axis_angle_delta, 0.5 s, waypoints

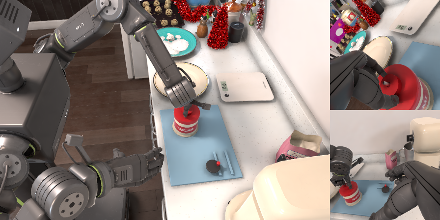R 381 -175 284, 6 76 -65, 100 -5 4, 81, tips 13 -10 103, 18 89 104, 3 90 105, -11 90 102, -24 88 86. L 524 97 115, 0 0 -100, -26 -97 0, 24, tips 12 -13 105, 12 -63 106, 5 -36 62, -8 -34 55, -18 -32 50. Base. Camera 439 -471 784, 1 64 -77, 100 -1 0

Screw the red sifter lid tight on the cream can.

right position: 0.0 0.0 0.0; rotation: -0.78 -0.62 -0.09 0.1; thumb: 0.0 0.0 0.0; ring: 0.0 0.0 0.0
left position: 0.0 0.0 -0.9; rotation: -0.01 0.00 -1.00 19.6; gripper: 0.6; thumb: 0.2 -2.6 -0.7; index: 0.3 2.7 -0.9; middle: 0.0 0.0 -0.5; ring: 0.0 0.0 -0.3; little: 0.1 -0.1 -0.4
base: 0.0 0.0 0.0
